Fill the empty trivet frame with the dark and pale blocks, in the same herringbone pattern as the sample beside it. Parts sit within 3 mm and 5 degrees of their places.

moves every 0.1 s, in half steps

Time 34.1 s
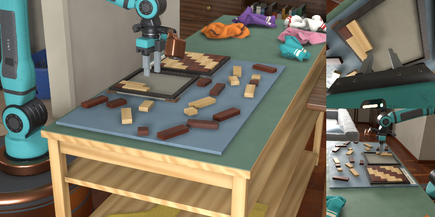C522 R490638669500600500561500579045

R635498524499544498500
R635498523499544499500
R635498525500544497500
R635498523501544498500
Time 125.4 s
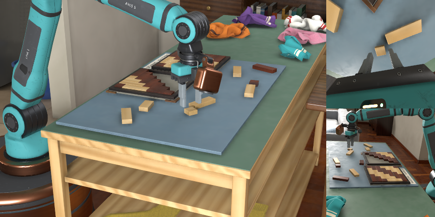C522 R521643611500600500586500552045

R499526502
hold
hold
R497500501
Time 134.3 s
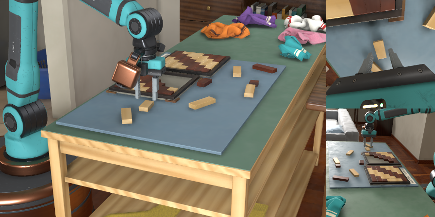C522 R487643622500600500596500471045

hold
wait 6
R499510503500498500500
R499522504
R499528504
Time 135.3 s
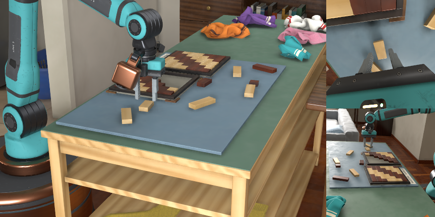C522 R487644622500600500596500471045

R499526502
R499516502
hold
hold
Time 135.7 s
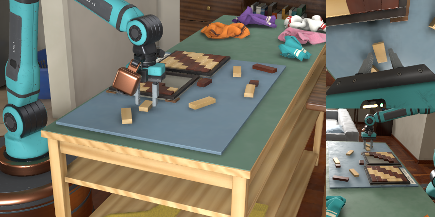C522 R487648622500600500596500471045

hold
hold
R499496502500500500460
R499496502500500500460
R498498501500500500468
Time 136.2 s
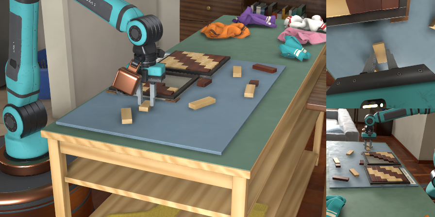C522 R487648622500600500596500471029

R498498501
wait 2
R499484502
R499470504500498500500
R503452510500490500500
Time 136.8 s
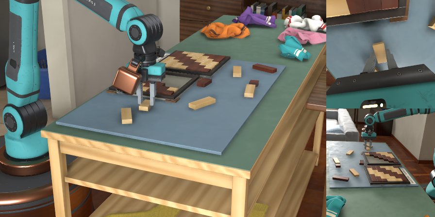C522 R487646622500600500596500471029

R507446517500480500500
R513450525499466498500
R517462535500458500500
R521476543500450500500
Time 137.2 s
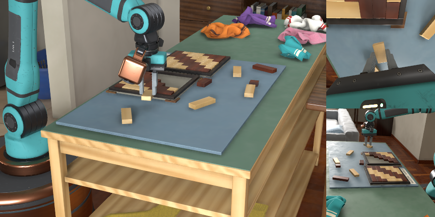C522 R489639625500600500599500486029

R523488549500450500500
R526494552500448500500
R526496554500448498500
R526496554500448498500
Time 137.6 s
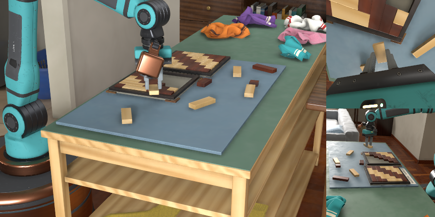C522 R492638631499600500599501510029

R527496554500448498500
R527498555500448500500
R527498556500448500500
R527498555500448500500
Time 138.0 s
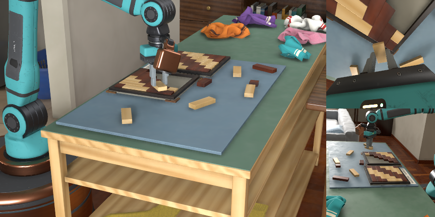C522 R497638641500600500591501542029

R526496554501448498500
R526496553501448498500
R526498555501448498500
R526500555500448500500
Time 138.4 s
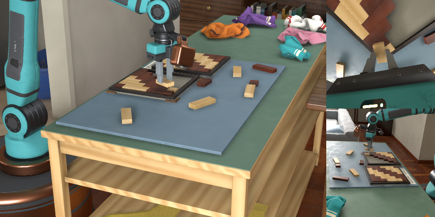C522 R502638649500600500575500566029

R528502553500448500500
R524504550500448500500
R521508543502450499500
R515512534502456499500
